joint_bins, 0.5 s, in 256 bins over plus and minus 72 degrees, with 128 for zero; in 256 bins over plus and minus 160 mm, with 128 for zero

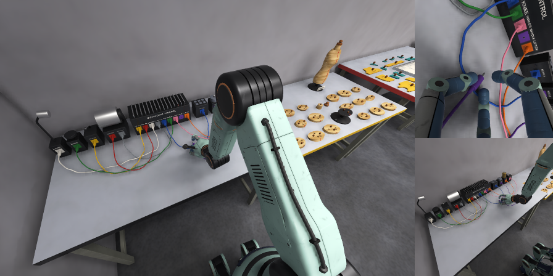R joints -2 40 122 -7 -47 61, 577 43 27, 83 12 -55, 39 -82 42, 25, tips 0 -19 146, 20 11 147, -17 10 147. Torso joints 255. Base. Camera 47 181 681, 62 -24 -75, -37 -93 0

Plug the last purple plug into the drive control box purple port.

126 127 130 133 127 127 45 128 128 128 128 128 128 128 128 128 128 128 128 128
